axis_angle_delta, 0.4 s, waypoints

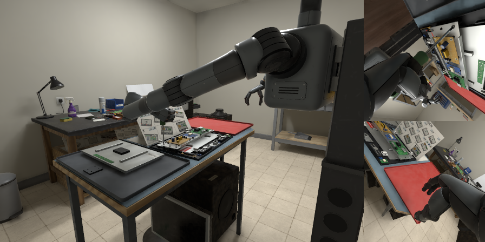R 469 -516 184, 0 0 -100, 84 54 0, 63, tips 16 7 123, 27 86 125, 6 86 125, -16 86 121. L 589 136 173, 10 -98 -19, 92 2 38, 0, tips 23 -35 94, 25 -42 69, 6 -39 67, -13 -36 60. Base. Camera -164 803 370, 70 -68 -22, -70 -72 -1

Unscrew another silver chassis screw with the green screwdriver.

right position: 0.0 0.0 0.0; gripper: 6.2; thumb: 0.0 0.1 0.0; index: 0.0 -0.1 0.0; middle: 0.0 0.1 0.0; ring: 0.0 0.0 0.0
left position: 2.9 0.8 -0.2; rotation: 0.00 0.02 1.00 26.1; thumb: -0.1 -0.1 0.0; index: 0.0 0.1 -0.2; middle: 0.0 -0.1 -0.8; ring: 0.0 0.2 -0.2
base: 0.0 0.0 0.0
